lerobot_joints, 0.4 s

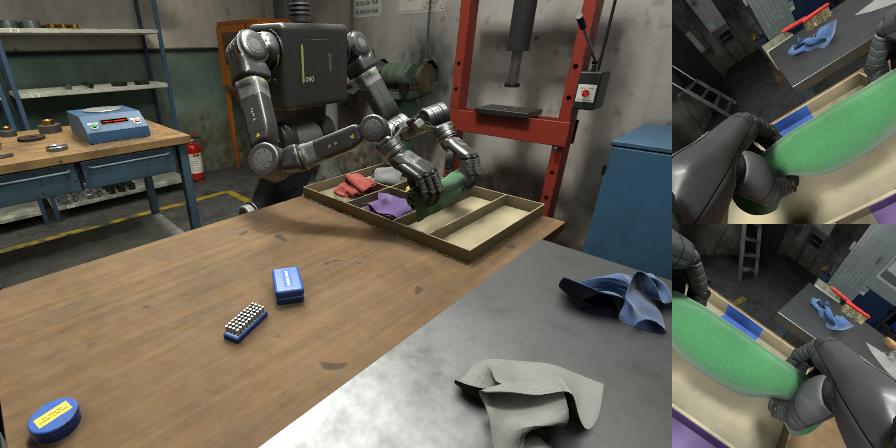R joints 28 14 -32 96 11 -68 33, 549 -82 904, 16 17 -97, 98 7 17, 23, tips 15 28 124, 21 66 125, 4 65 125, -13 60 122, -28 62 109. L joints 28 14 -31 95 11 -66 33, 555 81 901, 16 -17 -97, -98 7 -17, 22, tips 15 -29 124, 21 -66 125, 4 -66 125, -13 -62 122, -28 -64 109. Torso joints 370. Base. Camera 1049 -919 1272, -64 64 -42, 71 70 -2
{"right_j1.pos": 28.1, "right_j2.pos": 14.1, "right_j3.pos": -31.5, "right_j4.pos": 96.3, "right_j5.pos": 10.9, "right_j6.pos": -67.5, "right_j7.pos": 33.0, "right_grip.pos": 24, "right_thumb_x.pos": 15.5, "right_thumb_y.pos": 27.8, "right_thumb_z.pos": 124.3, "right_index_x.pos": 20.9, "right_index_y.pos": 66.3, "right_index_z.pos": 125.1, "right_middle_x.pos": 3.8, "right_middle_y.pos": 65.0, "right_middle_z.pos": 124.8, "right_ring_x.pos": -12.8, "right_ring_y.pos": 60.4, "right_ring_z.pos": 121.7, "right_little_x.pos": -27.8, "right_little_y.pos": 62.2, "right_little_z.pos": 109.2, "left_j1.pos": 28.4, "left_j2.pos": 13.7, "left_j3.pos": -31.2, "left_j4.pos": 94.8, "left_j5.pos": 10.9, "left_j6.pos": -66.4, "left_j7.pos": 32.7, "left_grip.pos": 23, "left_thumb_x.pos": 15.2, "left_thumb_y.pos": -29.3, "left_thumb_z.pos": 124.1, "left_index_x.pos": 21.2, "left_index_y.pos": -66.4, "left_index_z.pos": 125.2, "left_middle_x.pos": 3.8, "left_middle_y.pos": -66.4, "left_middle_z.pos": 124.9, "left_ring_x.pos": -12.8, "left_ring_y.pos": -61.8, "left_ring_z.pos": 122.0, "left_little_x.pos": -27.5, "left_little_y.pos": -63.5, "left_little_z.pos": 109.1, "t1.pos": 370.3, "forward.pos": 0.0, "left.pos": 0.0, "turn_left.pos": 0.0}

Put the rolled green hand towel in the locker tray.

{"right_j1.pos": 28.1, "right_j2.pos": 14.2, "right_j3.pos": -31.5, "right_j4.pos": 96.3, "right_j5.pos": 10.9, "right_j6.pos": -67.5, "right_j7.pos": 33.0, "right_grip.pos": 22, "right_thumb_x.pos": 15.4, "right_thumb_y.pos": 28.2, "right_thumb_z.pos": 124.4, "right_index_x.pos": 20.9, "right_index_y.pos": 65.6, "right_index_z.pos": 124.9, "right_middle_x.pos": 3.9, "right_middle_y.pos": 64.3, "right_middle_z.pos": 124.5, "right_ring_x.pos": -12.8, "right_ring_y.pos": 60.4, "right_ring_z.pos": 121.5, "right_little_x.pos": -27.8, "right_little_y.pos": 62.2, "right_little_z.pos": 109.2, "left_j1.pos": 28.4, "left_j2.pos": 13.8, "left_j3.pos": -31.2, "left_j4.pos": 94.9, "left_j5.pos": 10.9, "left_j6.pos": -66.4, "left_j7.pos": 32.7, "left_grip.pos": 22, "left_thumb_x.pos": 15.1, "left_thumb_y.pos": -30.1, "left_thumb_z.pos": 123.9, "left_index_x.pos": 21.0, "left_index_y.pos": -64.7, "left_index_z.pos": 124.9, "left_middle_x.pos": 3.7, "left_middle_y.pos": -66.2, "left_middle_z.pos": 124.8, "left_ring_x.pos": -12.8, "left_ring_y.pos": -61.4, "left_ring_z.pos": 121.9, "left_little_x.pos": -27.6, "left_little_y.pos": -64.2, "left_little_z.pos": 109.2, "t1.pos": 370.3, "forward.pos": 0.0, "left.pos": 4.1, "turn_left.pos": 0.0}
